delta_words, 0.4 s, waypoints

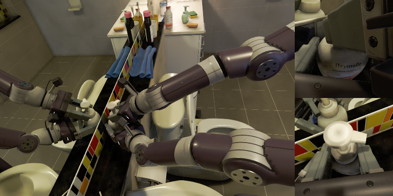R -181 511 465, -74 59 31, 39 0 92, 43. L -182 557 464, -55 23 80, 83 1 56, 82. Camera 616, -9 69 72, 99 13 0

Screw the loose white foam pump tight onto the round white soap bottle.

R left 1 down 2 away 3 ccw 13 tipright 1 open 25 L down 3 tipright 1 close 29
